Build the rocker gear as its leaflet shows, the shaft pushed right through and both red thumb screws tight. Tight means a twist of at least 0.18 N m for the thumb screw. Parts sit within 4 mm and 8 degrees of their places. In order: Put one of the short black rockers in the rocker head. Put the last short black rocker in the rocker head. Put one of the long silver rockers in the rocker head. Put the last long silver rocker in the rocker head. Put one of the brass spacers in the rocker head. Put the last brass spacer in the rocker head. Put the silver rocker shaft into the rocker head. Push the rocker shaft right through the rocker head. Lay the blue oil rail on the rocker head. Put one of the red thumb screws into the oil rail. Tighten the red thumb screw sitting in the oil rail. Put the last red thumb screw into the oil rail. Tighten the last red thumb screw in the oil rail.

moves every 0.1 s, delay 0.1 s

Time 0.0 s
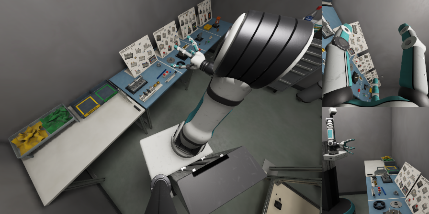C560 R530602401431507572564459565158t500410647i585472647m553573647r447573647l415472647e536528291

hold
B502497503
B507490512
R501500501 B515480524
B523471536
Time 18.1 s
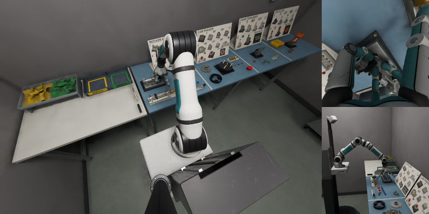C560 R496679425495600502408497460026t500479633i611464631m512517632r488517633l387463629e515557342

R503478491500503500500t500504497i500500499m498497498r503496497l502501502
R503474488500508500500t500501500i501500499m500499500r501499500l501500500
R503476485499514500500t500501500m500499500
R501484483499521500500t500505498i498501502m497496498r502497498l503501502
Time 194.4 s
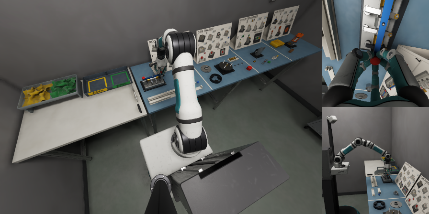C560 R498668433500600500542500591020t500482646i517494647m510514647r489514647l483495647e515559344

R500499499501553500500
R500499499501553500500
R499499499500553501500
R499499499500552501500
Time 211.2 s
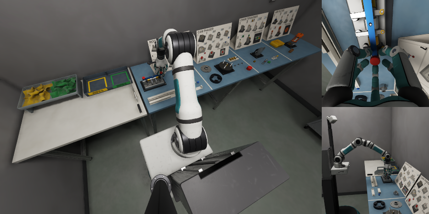C560 R497668433500600500553500585036t500474647i525492647m516521647r485521647l475492647e515559344

R501499500500446500500
R501499500500446500500
R500499499500447500500
R500499499500447499500
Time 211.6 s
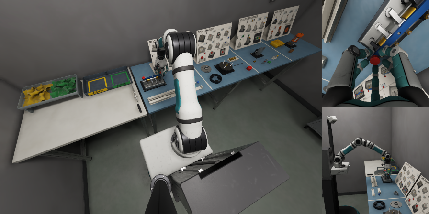C560 R498668433500600500476500597036t500474647i525492647m516521647r485521647l475492647e515559344

R500499499500447499500
R501499499500447500500
R501499499500447500500
R501499499500447500500
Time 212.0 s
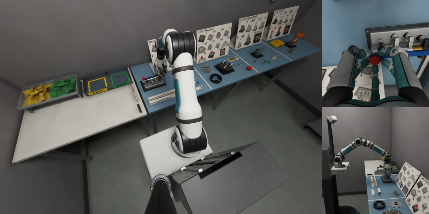C560 R498668433500600500409500542036t500474647i525492647m516521647r485521647l475492647e515559344

R500499499500447500500
R501499499500447500500
R501499499500446500500
R501499499500446500500
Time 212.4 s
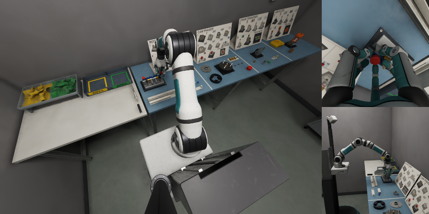C560 R497668433500600500403500474036t500474647i525492647m516521647r485521647l475492647e515559344

R500499499500448500500t500503500i497501500m498497500r502498500l503501500
R500499499500449500500t500505500i495502500m497495500r503496500l505501500
R501499499501458500500t500505500i495502500m496495500r503496500
R501499499501477500500t500505500i494502500m496495500r503496500l505502500
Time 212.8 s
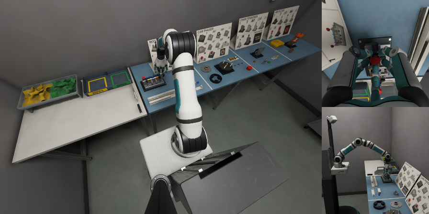C560 R497668433500600499450499414032t500477647i523493647m514519647r486520647l477493647e515559344

R501499499500497500500t500505500i494502500m496495500r503496500l505502500
R500499500500514500500t500501500i494502500m496495500r503496500l505502500
R500500499500528500500i499500499m499499499r503495500l501500499
R500500499500541500500t500506497i491503495m494492495r504494496l507501496
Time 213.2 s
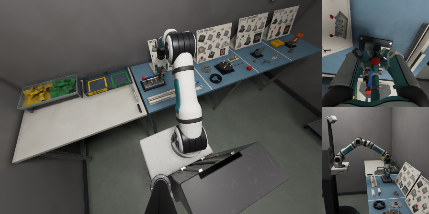C560 R497668433500600500460500409023t500480648i519494648m511516648r489516647l482495648e515559344

R501500499500550500500t500513494i483506490m489486490r508488491l516504491
R501500500500553500500t500519490i476509485m485480485r512482486l523507486
R501499499500554500500i476509485m485480485
R500499499500554500500
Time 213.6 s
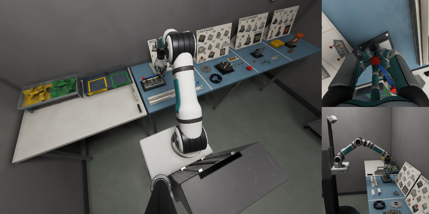C560 R498668433500600500407500464020t500482647i518494647m510514647r490514646l483495646e515559344

R500499499500553500500
R500499499501553500500l522506486
R500499499501554500500
R500499499500554501500
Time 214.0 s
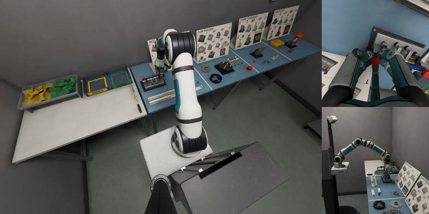C560 R497668433501600500405501532020t500482647i517494647m510514647r490514646l483495646e515559344

R500499499500553501500
R500499499500553500500
R500499499500554500500
R500499499500554500500
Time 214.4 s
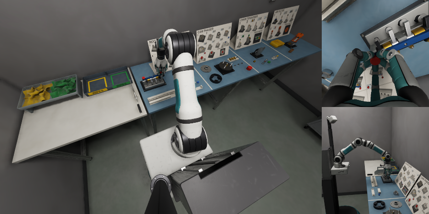C560 R498669433500600500466500594020t500482647i517494647m510515647r490514646l483495646e515560344

R500499499501553500500m487479484r513482486l522505486
R500499499501553500500
R500499499500554500500
R500499499500554501500
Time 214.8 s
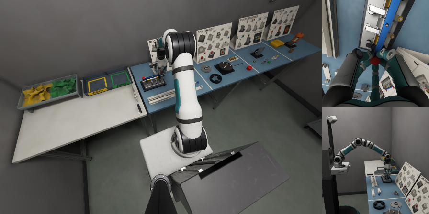C560 R498669433500600500534500594020t500482647i517494647m510514647r490514646l483495646e515559344

R500499499501553500500
R499499499500553500500
R499499499500554500500
R500499499500554500500l522502487
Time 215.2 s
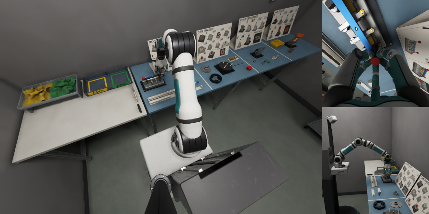C560 R498669433500600500591500541020t500482647i517494647m511514647r491515646l483496646e515559344

R500498499501550500500i478511485m483482485r509480486l523499487
R500498500501540500500i479514485m481483485r506478487l523496488
R500498500500527500500i480516485m479484485l523495488
R500498500500513500500m479485485r504477487l523494488
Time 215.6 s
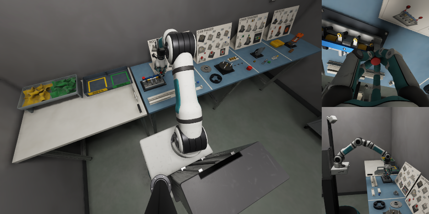C560 R498669433500600500596500473020t500482647i516491647m514511647r495517645l483499646e515559344

Ri480517485m478485485l523493488
Ri480518485m478486485r503477487l524492487
R500498500500501500500m477486485r503476487l524491487
Rt500510495i487508492m486491492r505487493l515499493
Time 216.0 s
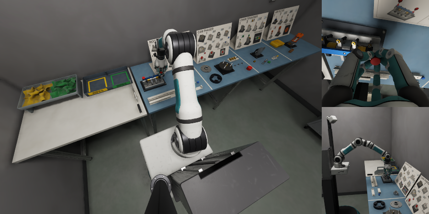C560 R498669433500600500593500462020t500482647i516491647m514512647r494516646l483499646e515559344

Rt500502499i498502499m498498499r501498499l503500499
Rt500499500i500499500m501500500r500501500l499500500
Ri501500500
Rt500499499m500500499r499499499
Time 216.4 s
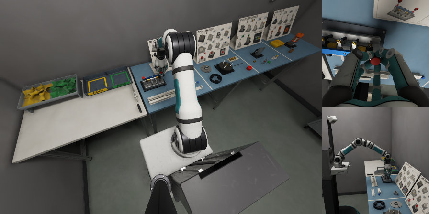C560 R498668433500600500592500462023t500481647i517490647m515513648r494518646l481500646e515559344

Ri501500499m500501499r499500499l500498499
Rt500496499i504499499m502503499r497502499l497497499
Rt500493500i508500500m503509499r492505500l493494500
Rt500490500i510500500m503511499r489507500l490492500
Rt500490501i511499500m503510500r491507501l490493501
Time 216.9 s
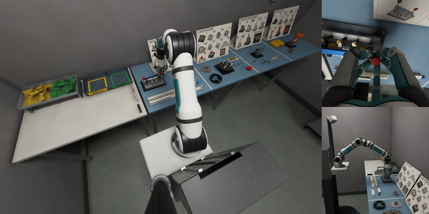C560 R497668433500600500592500462030t500477646i521490646m517516646r490521645l478497645e515559344

Ri507499500r494504501l494496501
hold
Ri502500500
Ri501501500m500501500
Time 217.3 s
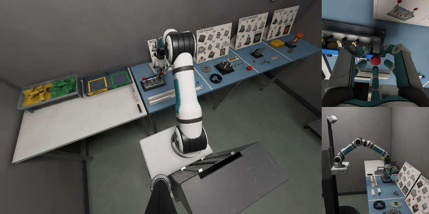C560 R498668433500600500592500462050t500467647i531489646m520526646r481527647l469490647e515559344

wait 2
R500498499
R500495499
R502489497501500501500
R504480493504500501500
R508472487507500501500
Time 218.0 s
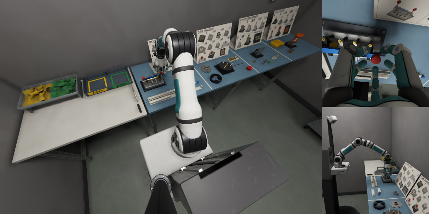C560 R498666433500600500592500462050t500467647i531490646m520526646r481527647l469490647e516558343

R512465479512500502500
R515462473515500502500
R517461470516500502500
R516465473515500502500
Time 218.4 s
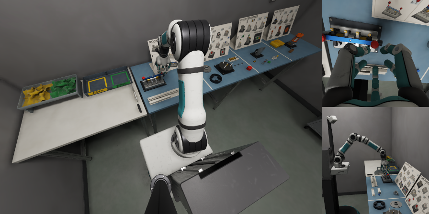C560 R503651424497598520592510463050t500467647i531490646m520526646r481527647l469490647e521538320

R512474480511500502500
R507484488506500501500
R503493495
hold
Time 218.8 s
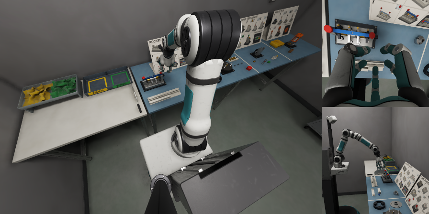C560 R507641418495594533592518464050t500467647i531490646m520526646r481527647l469490647e524533309

R501500500500500500500
hold
R501499499
hold
